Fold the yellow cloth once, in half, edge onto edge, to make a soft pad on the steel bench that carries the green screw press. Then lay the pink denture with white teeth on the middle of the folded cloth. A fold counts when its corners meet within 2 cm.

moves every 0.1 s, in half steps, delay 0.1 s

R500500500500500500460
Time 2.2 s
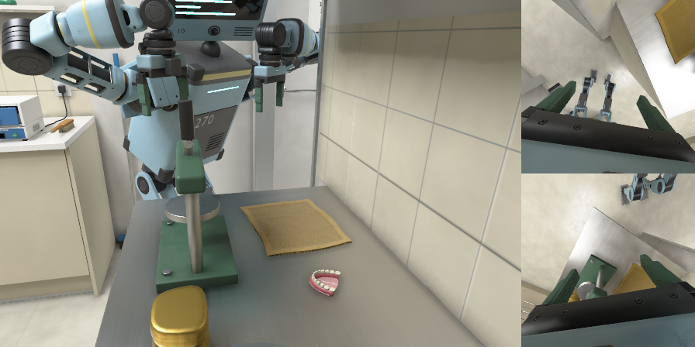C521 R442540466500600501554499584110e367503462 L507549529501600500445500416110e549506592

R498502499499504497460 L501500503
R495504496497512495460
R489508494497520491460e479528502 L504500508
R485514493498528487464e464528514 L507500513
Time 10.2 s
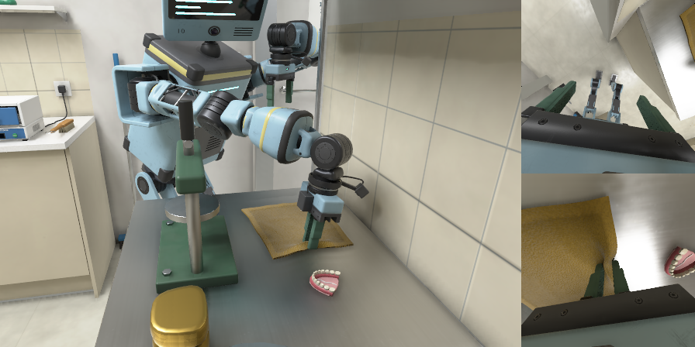C521 R527605419485599495529500404011e475543468 L516549546501600500445500416110e557509609

R500508500500500500495
hold
hold
hold
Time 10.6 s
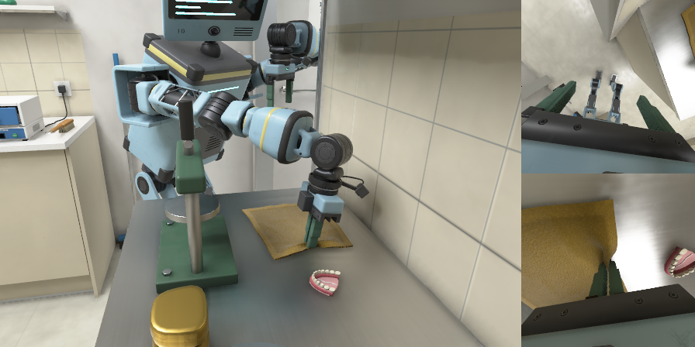C521 R527605419485599495528499404006e475543469 L516549546501600500445500416110e557509609

hold
R498506499499498502490
hold
R500508500502500501500
hold
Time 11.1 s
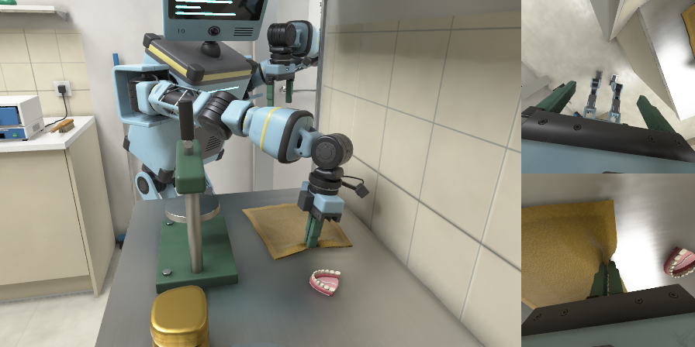C521 R527605419485599495529499404004e475543469 L516549546501600500445500416110e557509609

hold
hold
R501500498496500501500e485470483
R499492502492500499500
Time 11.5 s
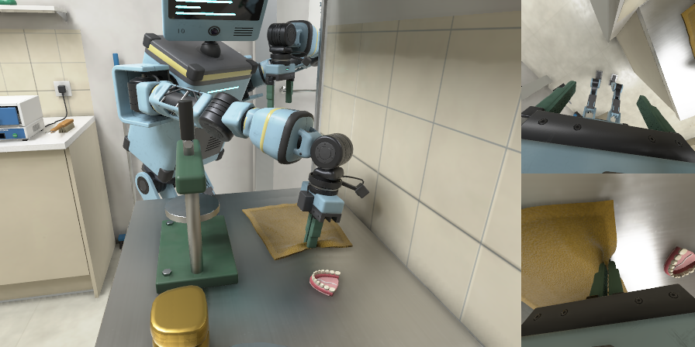C521 R527605419485599495529500404004e476544469 L516549546501600500445500416110e557509609

R497484503490500497500
R496480505490500497500
R497468510485500495500e462440473
R497456516477500493500e453430470
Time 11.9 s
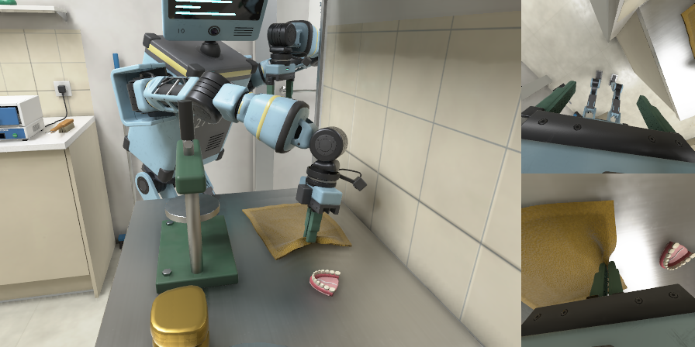C521 R527602419486598489529493404004e469531463 L516549545501600500445500416110e557508609

R495446522473500492500e450432474
R489448534473500493500e453438483
R487450546471500491500e452444485
R484464558471500493500e457460489
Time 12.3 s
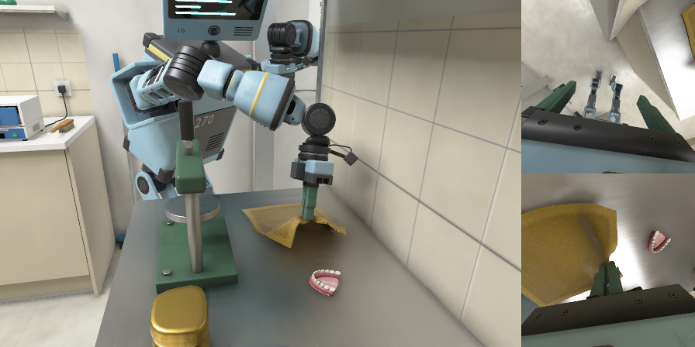C521 R525590426492595468528472408004e459516458 L516549545501600500445500416110e557508609

R482470564473500493500e469476490
R483480568475502492500e478490491
R483492568477502493500e489498494
R483504568481500494500
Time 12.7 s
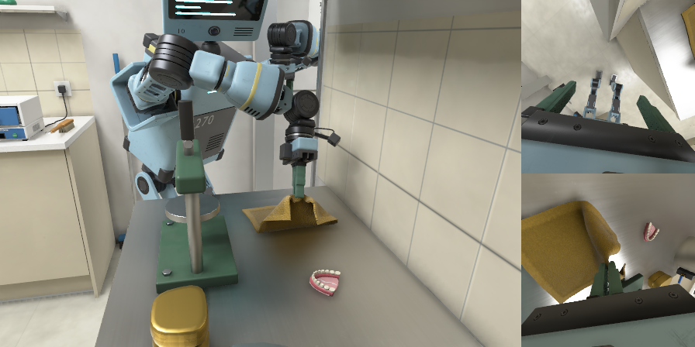C521 R521585440498587451525453415004e451510455 L516549545501600500445500416110e557508609

R483514568482500496500e516500509
R481526567482500496500e522520505
R482536564485500495500
R485548554489500496500
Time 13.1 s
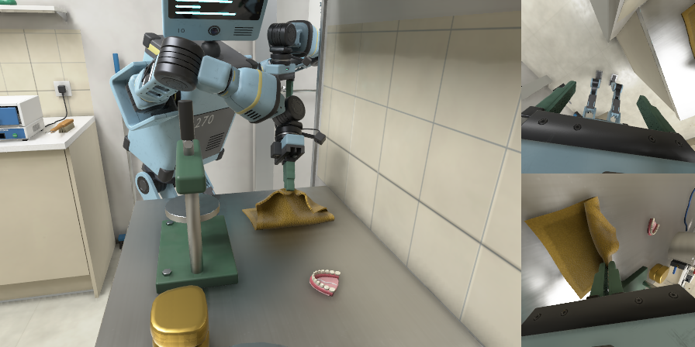C521 R517589454500580440524441423004e454511456 L516549545501600500445500416110e557508609

R488554544490500497500
R492550533492500498500
R495538522
R497520510
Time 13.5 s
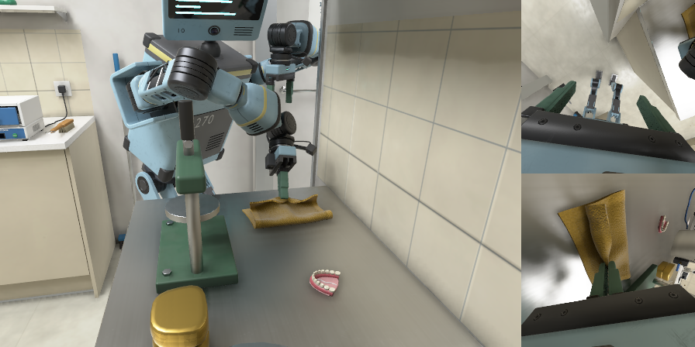C521 R514598463502576435522436426004e460517458 L516549545501600500445500416110e557508609

R499506502
hold
hold
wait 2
R497484491498498499500
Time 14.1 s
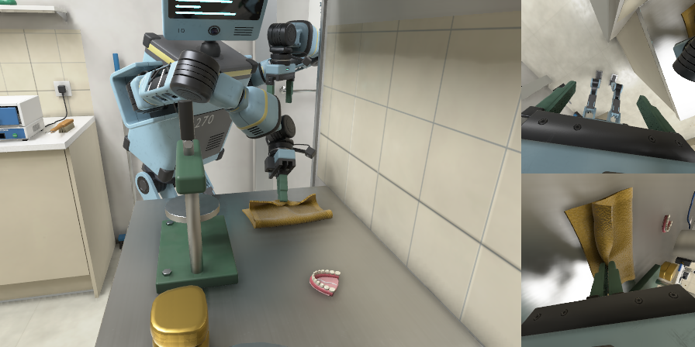C521 R514600464502576435522436426004e462518459 L516549545501600500445500416110e557508609

R495474484498494499500
R493492487500492500500
R493518496500494500500
R496522501
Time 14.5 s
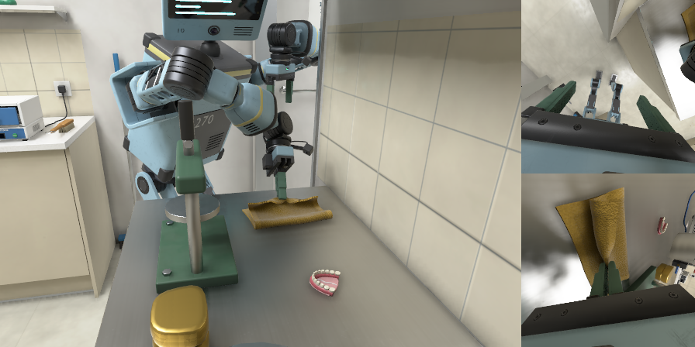C521 R513598462504576435524436427004e458516457 L516549545501600500445500416110e557508609

R500508500498498499500
R500500500
hold
hold
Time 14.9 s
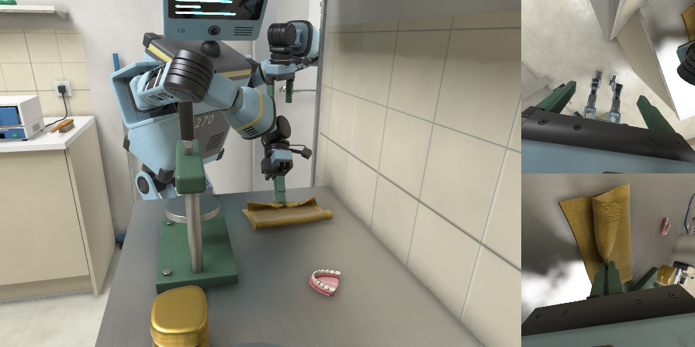C521 R513600462506576435526436428004e459518457 L516549545501600500445500416110e557508609

hold
R500500500500500500520
hold
hold
hold
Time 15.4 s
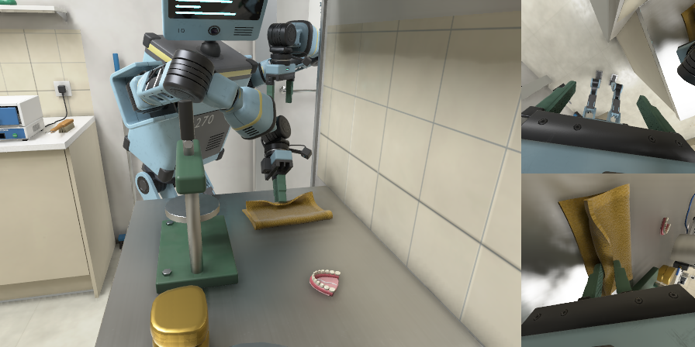C521 R513600462505576435526436428024e458518457 L516549545501600500445500416110e557508609

hold
hold
R495474522500500500540
R489444541500502500540e500464513
R491418535501508496540e491448514
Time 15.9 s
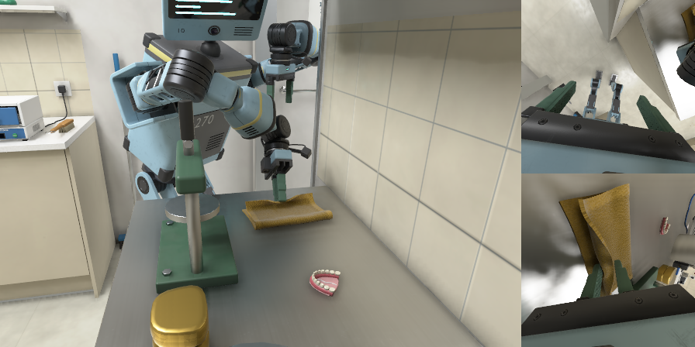C521 R512600462505576435526436428024e458517457 L516549545501600500445500416110e557508609

R497410516502516492528
R504418495504524489500
R511436478502530486500
R515450471503532484500
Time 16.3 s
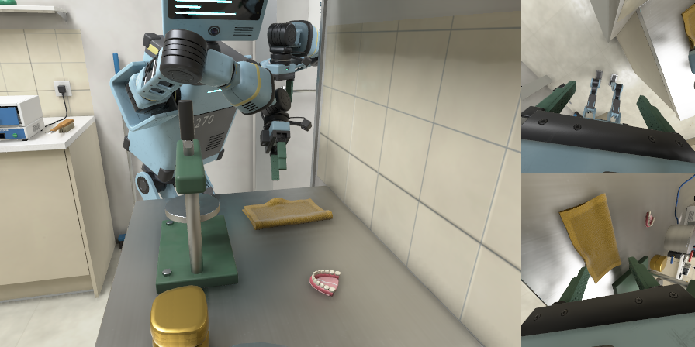C521 R511581467503576435514436425072e455507459 L516549545501600500445500416110e557508609

R516458469503534484500
R515462465501534484500
R518466462501534484500
R520468456501534484500
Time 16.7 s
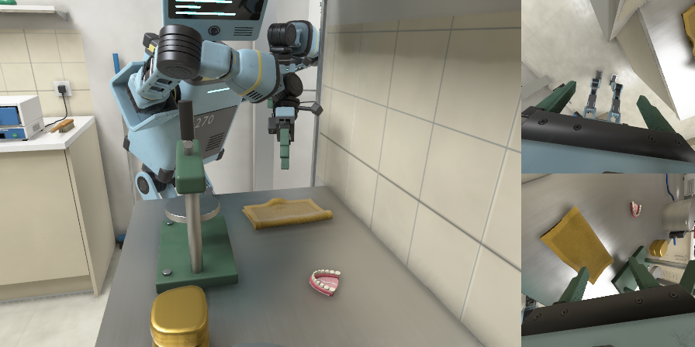C521 R514572462497578437491437423072e454505459 L516549545501600500445500416110e557508609

R523470453499532483500
R526468445499532483500e508496507
R529468440499532485500e513498511
R533472429499532485500e518506510
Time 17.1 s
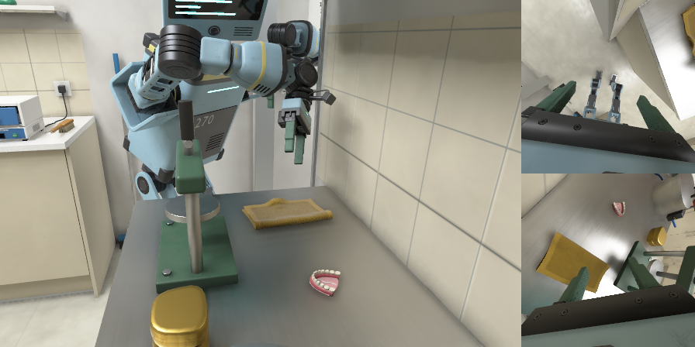C521 R520564450490579439461441429072e454505459 L516549545501600500445500416110e557508609

R534480419499532483500
R535488410498532480500
R531502409495530482500
R527512410491530481500
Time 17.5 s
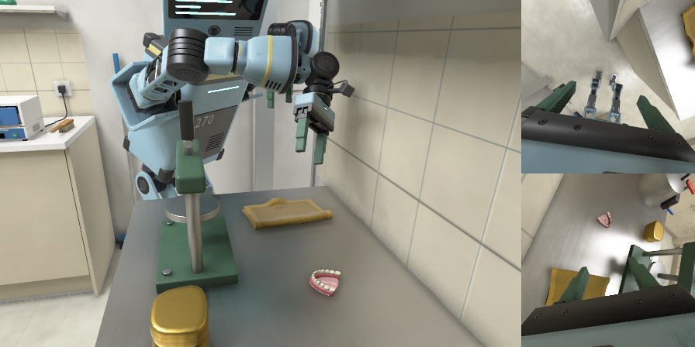C521 R528560433485580442438447442072e459508461 L516549545501600500445500416110e557508609

R523524413492530479500
R518536416490528478500
R513544420488528477500
R508550427486526479500
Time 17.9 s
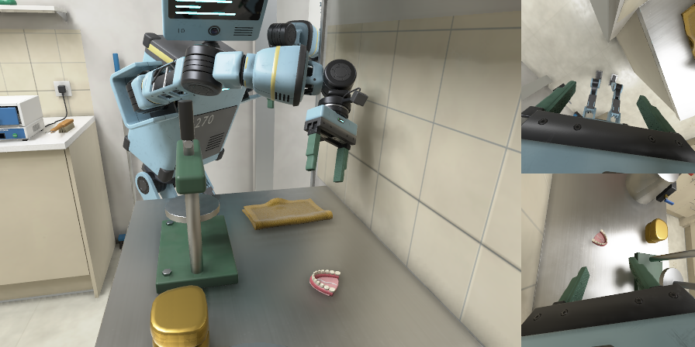C521 R533564414484580442420455461072e467517464 L516549545501600500445500416110e557508609

R504550434486524479500
R502552440484524478500
R499552445480522477500
R499552451478520476500
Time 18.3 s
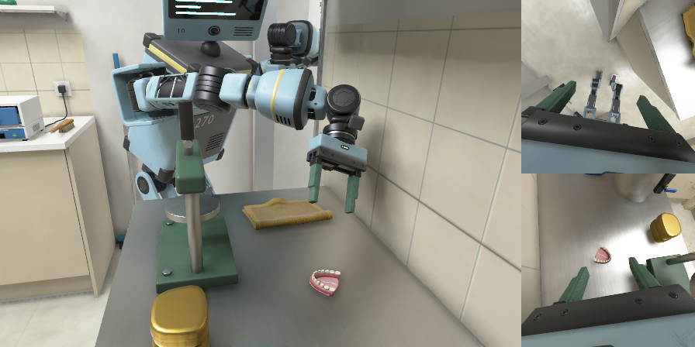C521 R534573401484577438409465479072e473528466 L516549545501600500445500416110e557508609

R496548455478520478500
R493548462478518478500
R492544466476516478500
R489540469474514477500
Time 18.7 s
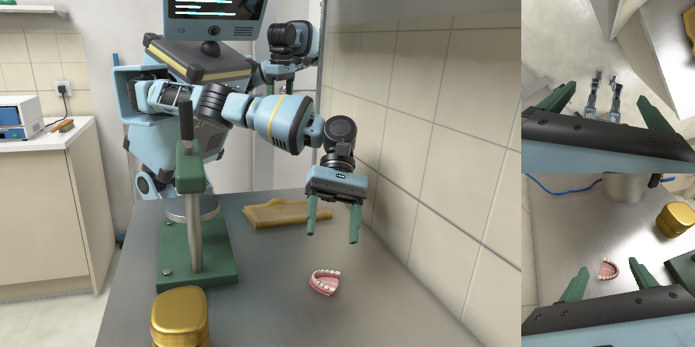C521 R533584391486570430402479499072e474537467 L516549545501600500445500416110e557508609

R491538476475512479500
R493528481480508485500
R495520488485506489500
hold
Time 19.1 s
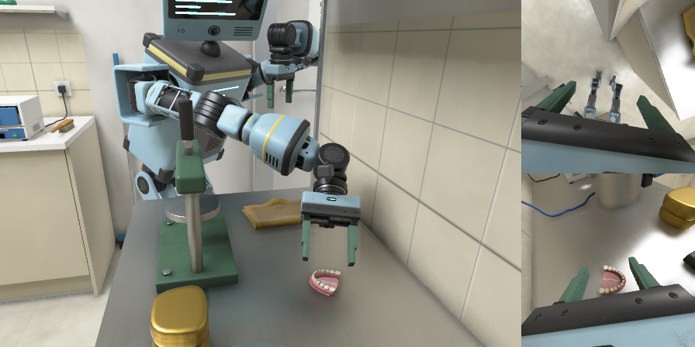C521 R531593384488557419401497512072e471542465 L516549545501600500445500416110e557508609

hold
hold
R495522503498504499512
R491544503497506501500
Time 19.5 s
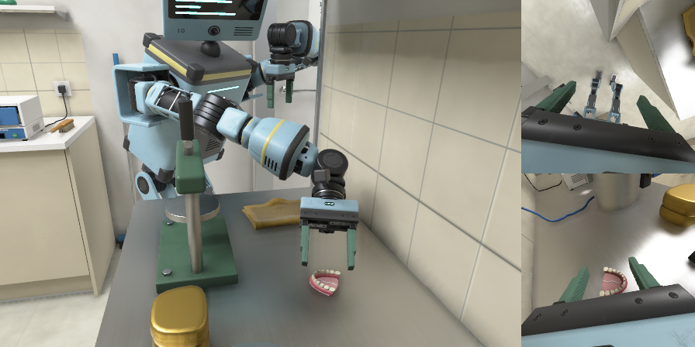C521 R530594384489555417401500514072e471543464 L516549545501600500445500416110e557508609

R492554504497506501500
R496544501
R497528501
hold
